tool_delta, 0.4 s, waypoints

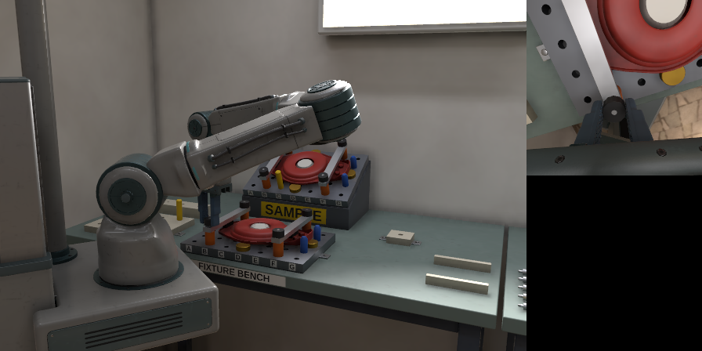R -129 371 1197, 1 100 0, 77 -1 -64, 26. Base. Camera 455, 0 22 98, 100 0 0

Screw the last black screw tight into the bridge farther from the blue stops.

R500500500500501605474 B500500500
